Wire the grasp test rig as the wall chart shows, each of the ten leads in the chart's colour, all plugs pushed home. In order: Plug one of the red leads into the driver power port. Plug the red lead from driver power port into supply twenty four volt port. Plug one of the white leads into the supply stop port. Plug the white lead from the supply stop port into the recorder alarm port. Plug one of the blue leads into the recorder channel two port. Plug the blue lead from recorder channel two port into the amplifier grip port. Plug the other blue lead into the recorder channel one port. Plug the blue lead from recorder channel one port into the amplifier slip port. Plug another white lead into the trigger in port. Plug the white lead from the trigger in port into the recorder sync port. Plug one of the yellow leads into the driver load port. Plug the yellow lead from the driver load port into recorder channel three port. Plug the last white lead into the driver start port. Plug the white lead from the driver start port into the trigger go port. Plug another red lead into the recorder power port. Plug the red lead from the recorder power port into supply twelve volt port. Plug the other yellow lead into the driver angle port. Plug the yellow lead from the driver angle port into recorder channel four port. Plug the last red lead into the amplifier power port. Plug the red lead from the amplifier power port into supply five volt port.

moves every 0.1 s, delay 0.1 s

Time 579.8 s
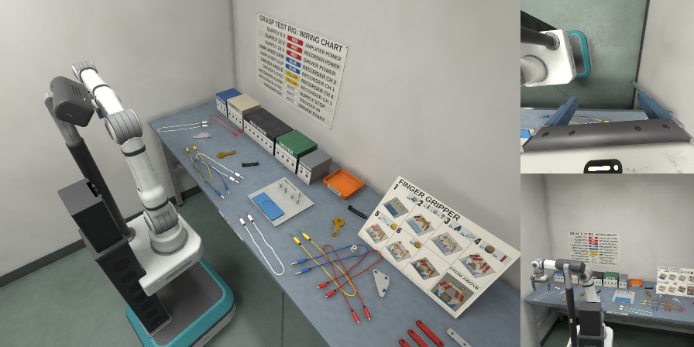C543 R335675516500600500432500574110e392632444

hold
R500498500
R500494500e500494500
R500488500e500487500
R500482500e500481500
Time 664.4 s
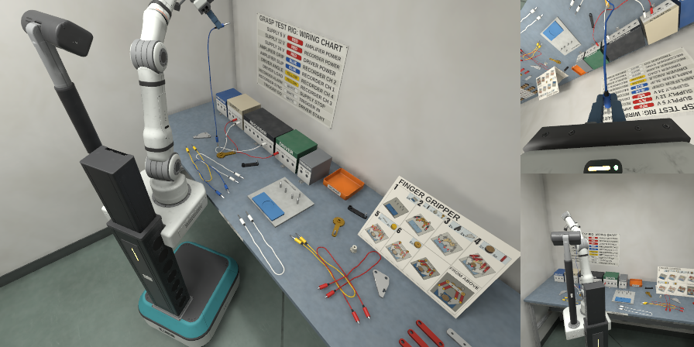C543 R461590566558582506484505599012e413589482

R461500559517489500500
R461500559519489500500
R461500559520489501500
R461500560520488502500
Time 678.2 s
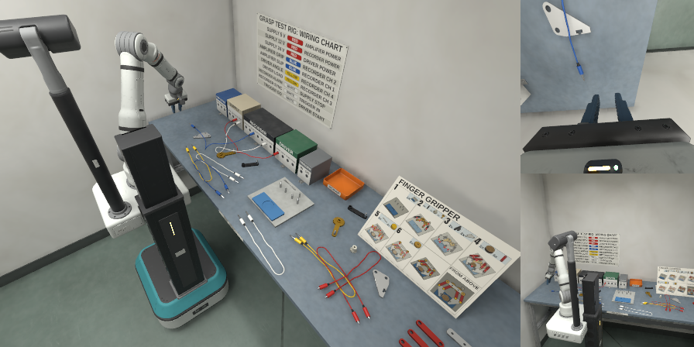C543 R385716611480594527420500440027e382597528

hold
hold
hold
hold
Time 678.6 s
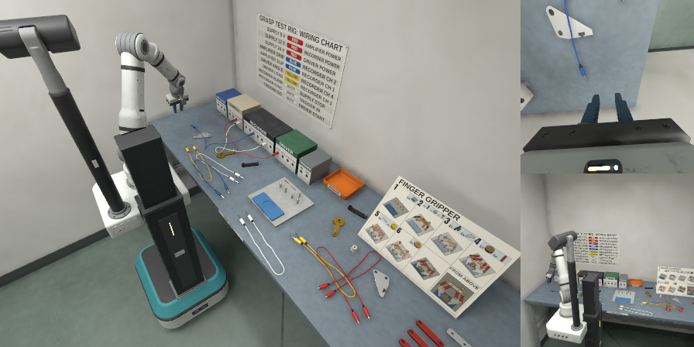C543 R387715611480594528420500440027e383597527

hold
R506509507 B500500500
R513518513500499500500
R517527520
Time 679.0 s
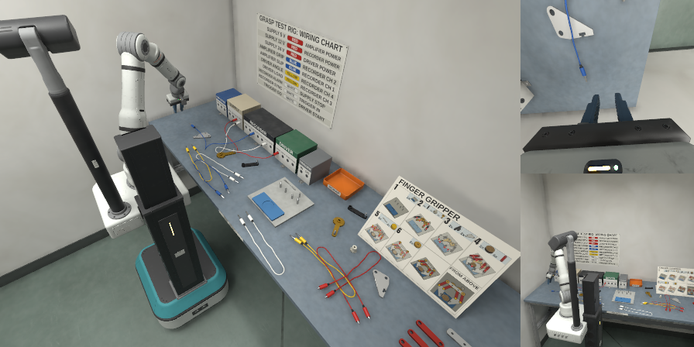C543 R388717612480594528420500440027e383598529

R520530522500499500500
R520530522500498500500
R519527520500498500500
R515522516
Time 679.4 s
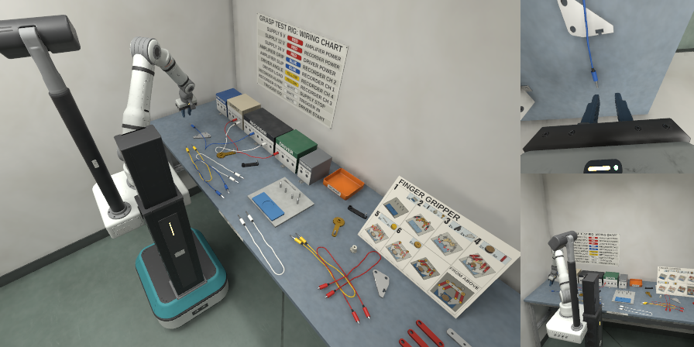C543 R396729621479594527421500438027e389608542

R511516512
R506509506
R502503502
hold
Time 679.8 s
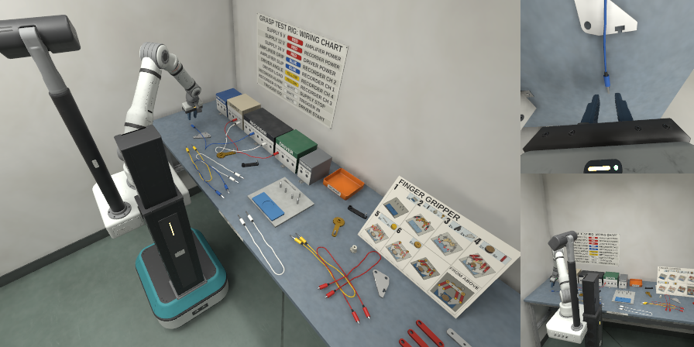C543 R401737626478594526422500438027e393614549

hold
hold
R499512500500498500500
R498525501500497500500
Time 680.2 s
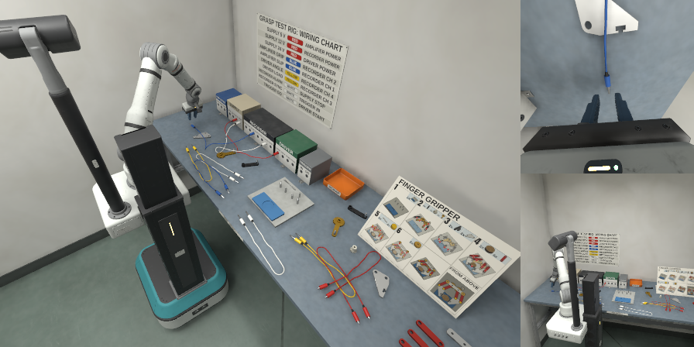C543 R401737626479594527422500438027e393614549

R498530502500498500500
R499527501500498499500
R499521500
R500515500
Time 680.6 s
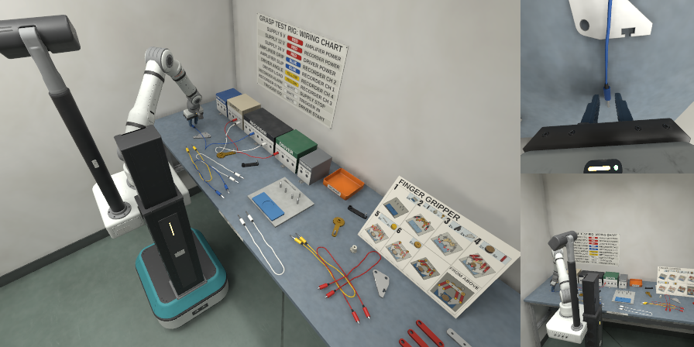C543 R400749627478594526424500435027e395621556

R500509500
R500505500
hold
hold
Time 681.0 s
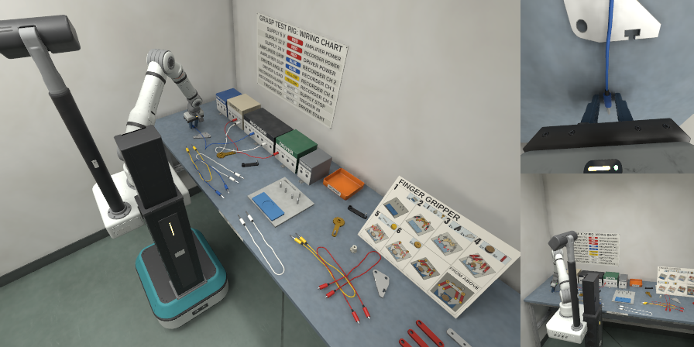C543 R400753627478594526424500435027e395624558

R500502500500500500472
hold
hold
hold
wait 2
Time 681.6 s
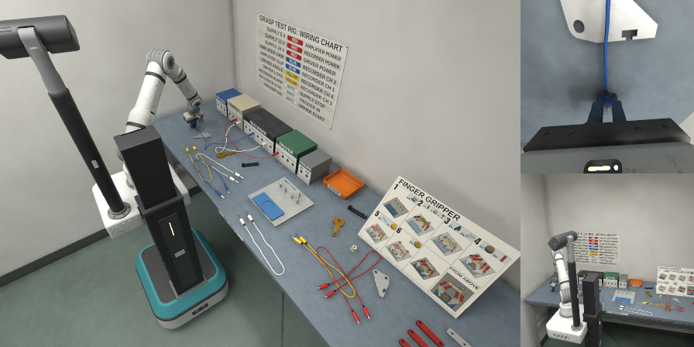C543 R400753626478594526424500435013e395624558

hold
hold
R504486499500501500500
R509468498501503500500
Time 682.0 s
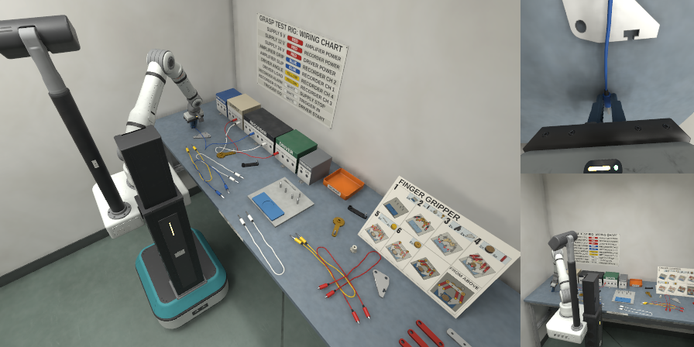C543 R400753627478594526424500435012e395624558

R512451496501507500500
R513444496500511500500
R514441496499513500500
R515440496499513500500
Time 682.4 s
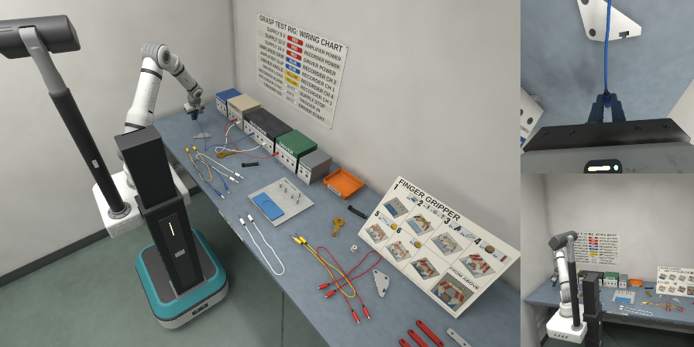C543 R404737626480594528419501441012e394612547

R516439496500514500500
R515439496500514500500
R515439496500514500500
R515439496500514500500
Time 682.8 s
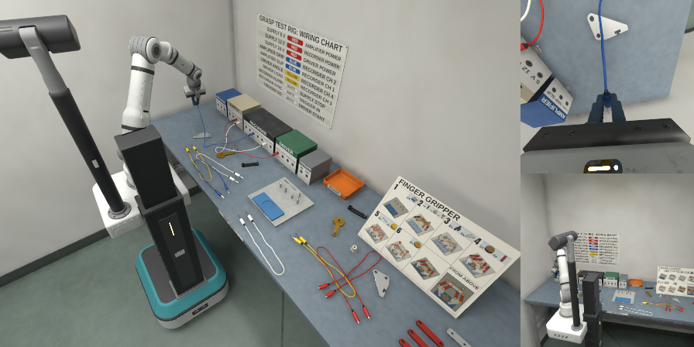C543 R411707623487594532408500461012e391601532

R515440496500514500500
R515440496500514500500
R515439497500514500500
R516439498500514500500
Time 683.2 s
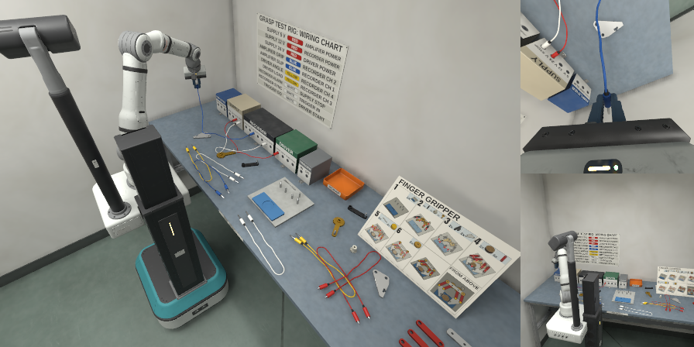C543 R418681621494594534402500482012e388595520

R516440500500514500500
R515442504500514500500
R513452515500514500500
R510468526500514500500
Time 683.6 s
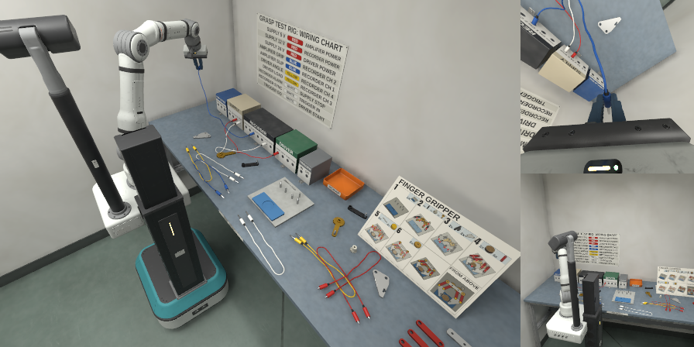C543 R425654621502594534400500503012e386593516

R504505532500514500500
R499539532500514500500
R497556528500514500500
R498560523501514500500
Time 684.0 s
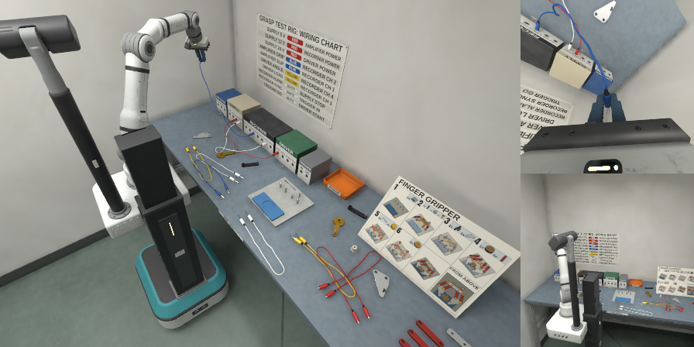C543 R427654633509594533403500525012e389598527

R498561519501514500500
R499561517500514500500
R499562517500513500500
R499562516501513500500
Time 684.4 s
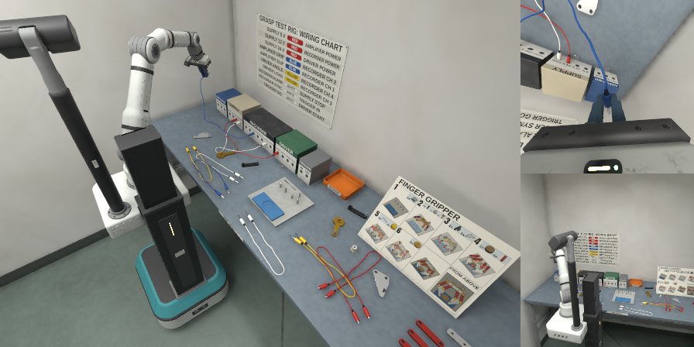C543 R427676641515594530410500543012e390604538

R499561514501514500500
R499560514500514500500
R499560514500514500500
R499560515500514500500
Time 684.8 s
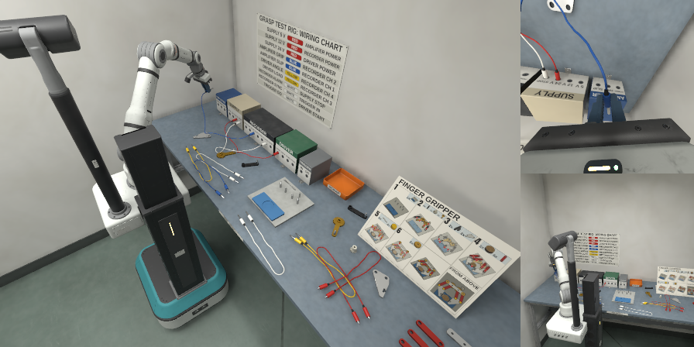C543 R427707649522594526423500563012e391615551

R499557513501513500500
R500553512501511500500
R500543510500508500500
R499531508500505500500
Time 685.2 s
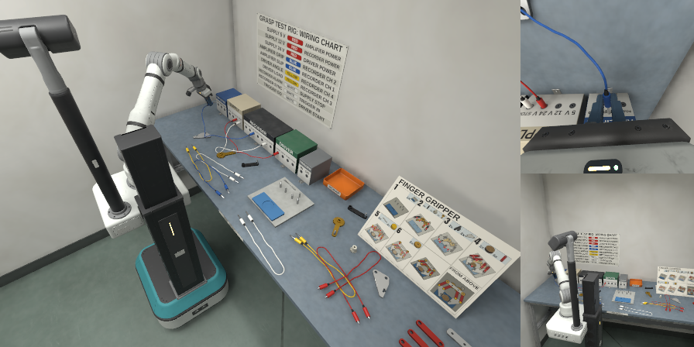C543 R427732655526594521437500577012e392630564

R499516504
hold
hold
hold
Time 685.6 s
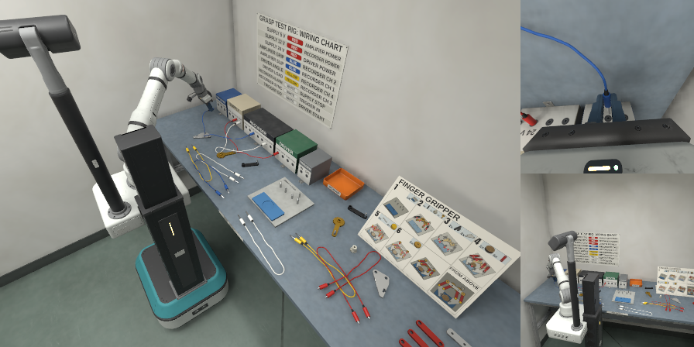C543 R427741657527594520440500580012e392637568

R500500500
hold
hold
R505501503500501499500
R510502505
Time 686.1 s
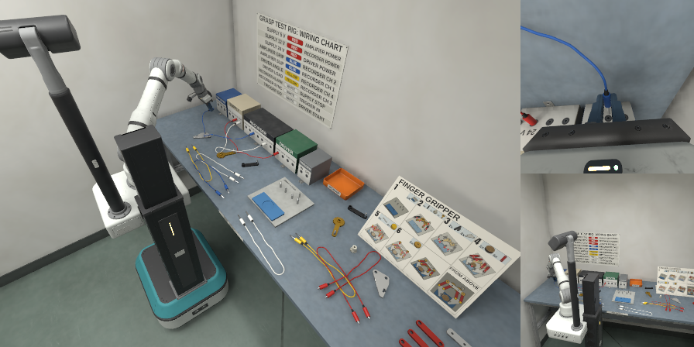C543 R427741657527594520440500580012e392637568

R511503506500501500500
R510502505501501500500
R508501504
R506501504
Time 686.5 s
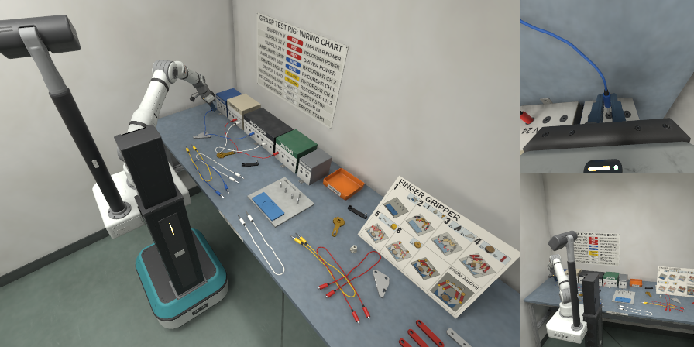C543 R431742659528594520442500581012e394640569

R505500504
R506499505
R509499507
R513499509
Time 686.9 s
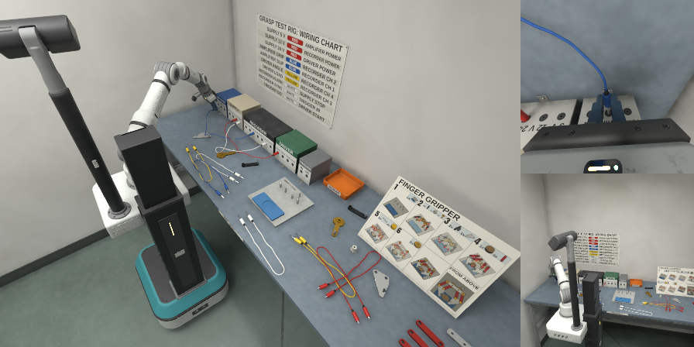C543 R434742661528594520442500581012e395642570

R513499510
R513499510
R513499509
R513500509
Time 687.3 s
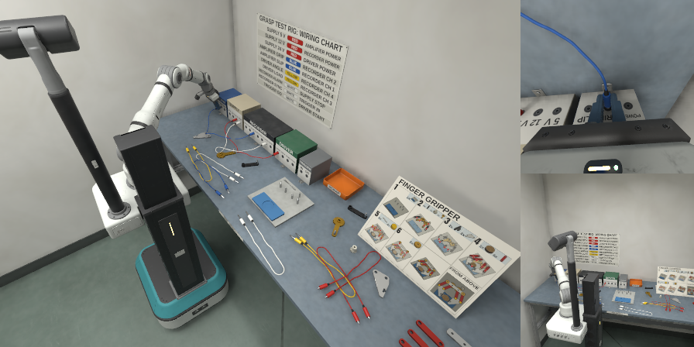C543 R438742664527594519442500581012e397647572

hold
hold
hold
R506500504
R503500502
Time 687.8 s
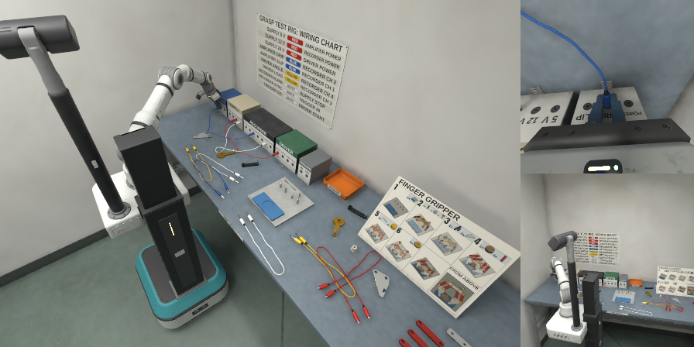C543 R439742665527594519442500581012e398649573

R500500499
R499499499
hold
R499499499
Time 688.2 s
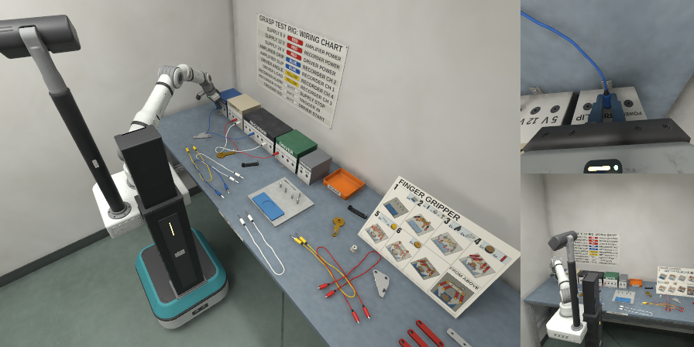C543 R439742665528594520441500581012e398648572

hold
R499499499500500500516
hold
hold
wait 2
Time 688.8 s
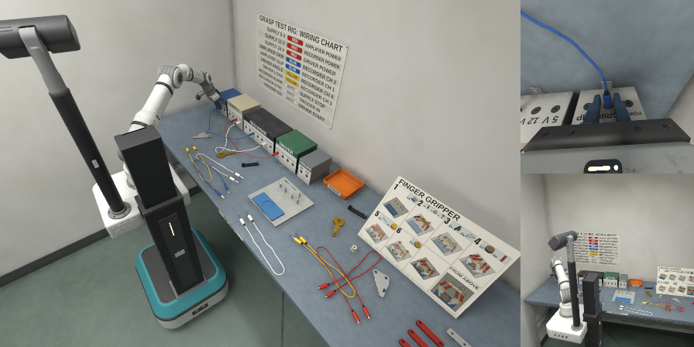C543 R439742665528594520441500581027e398647572

hold
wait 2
R494486493
R490471483500502500500
R491463467500507500500
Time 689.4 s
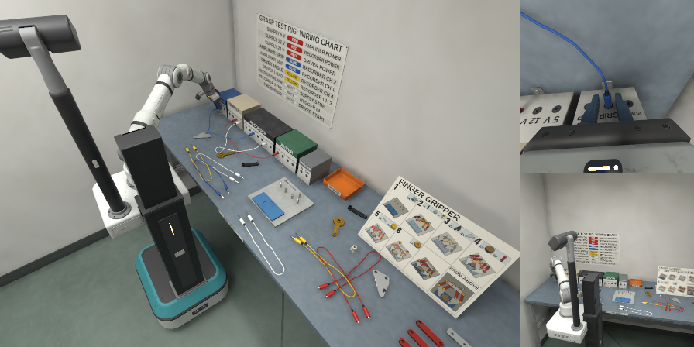C543 R438741664528594520441500581028e397645571

R496466453499512500500
R502472444499516500500
R506478439500519500500
R509483437500520500500
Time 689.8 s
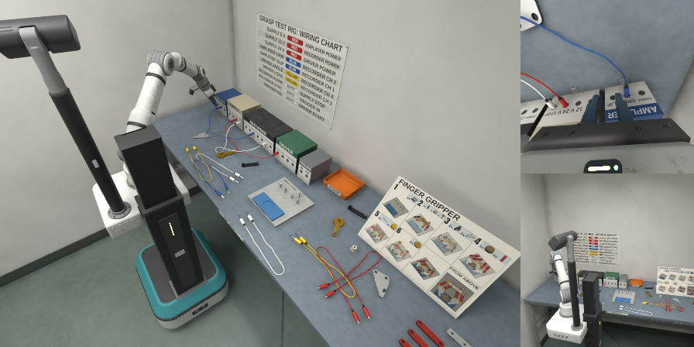C543 R435726645531594516455500589028e394624559

R511487436499521501500
R512489435499521501500
R513490435499521500500
R513492435499521500500
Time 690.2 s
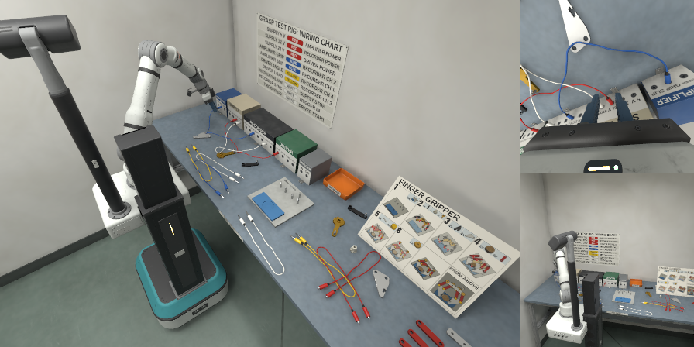C543 R440719618534594506484499599028e394609543

R513495435499521500500
R513497435499521501500
R513499435499521501500
R513502435499521500500
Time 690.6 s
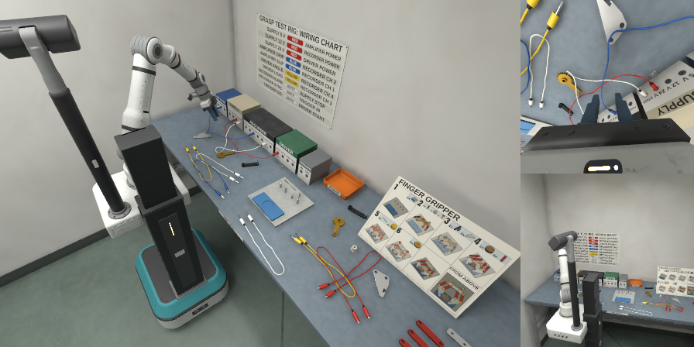C543 R444717593534594496512499599028e394600529

R512505435499521500500
R512508435499521500500
R512510436499521500500
R512513437500521500500
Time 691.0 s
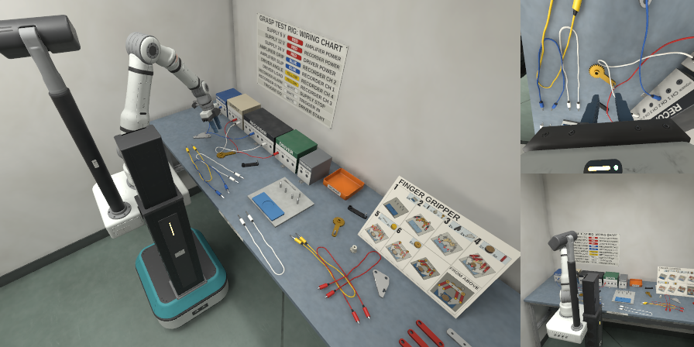C543 R450719561530594485545500589028e396595518

R512515437500521500500
R511516437499521500500
R511517438499520500500
R511518439499520500500
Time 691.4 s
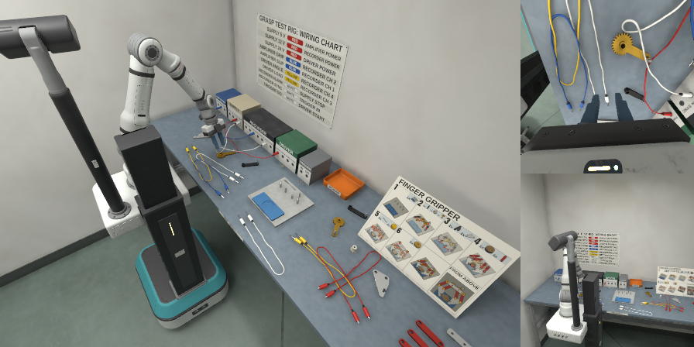C543 R454724537525594478568500574028e401594510

R511517439499521500500
R511516441499520500500
R510515446500517500500
R508513456500513500500
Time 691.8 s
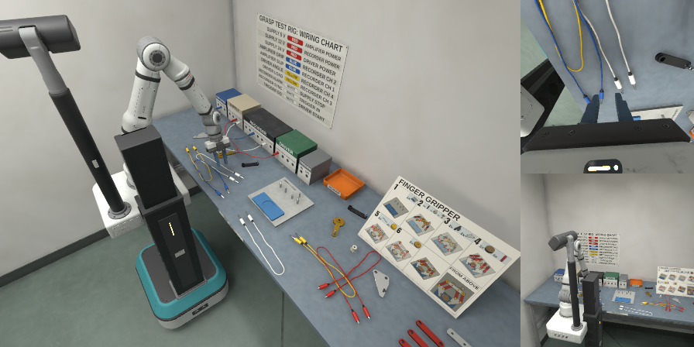C543 R459732510517594471587500550028e410596503

R506510468499508500500
R503505482499504500500
R502501494
hold
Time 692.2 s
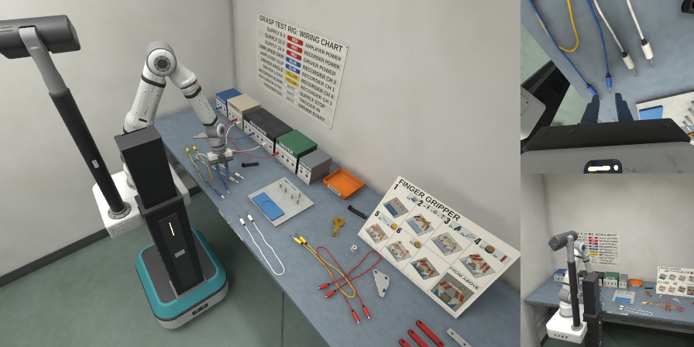C543 R462737492511594468594501534028e416598498

hold
hold
hold
R502513500500499499500
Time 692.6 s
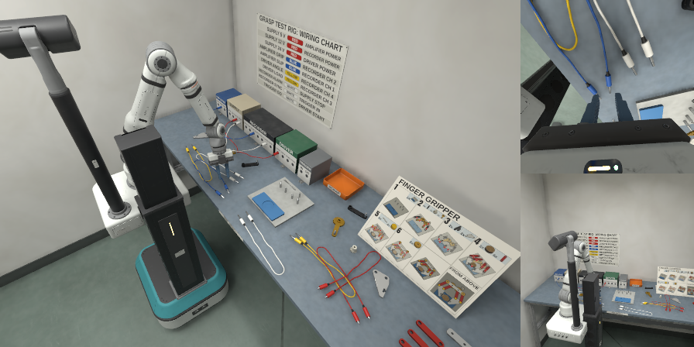C543 R462737492511594468594501534028e416598498

R503526499500498499500
R503531499500498500500
R502528499
R501521500500499500500
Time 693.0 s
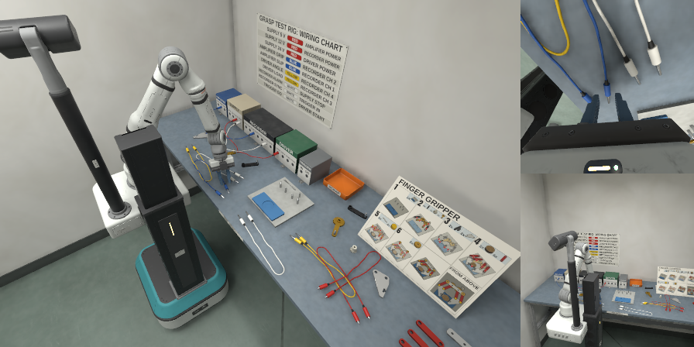C543 R463747492513594468593500536028e425603501

R500515500
R499509500
R500505500
hold
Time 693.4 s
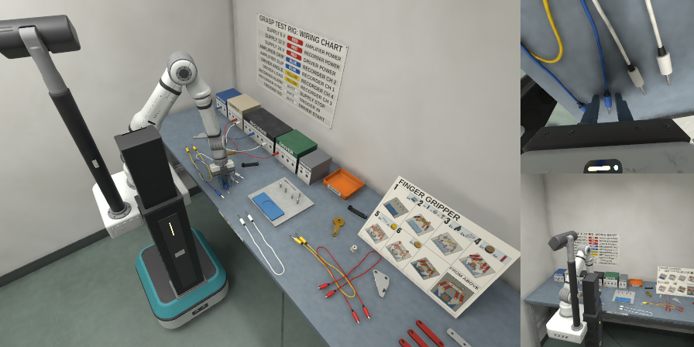C543 R463753492513594468593500537028e432608503

R500502500500500500472
hold
hold
hold
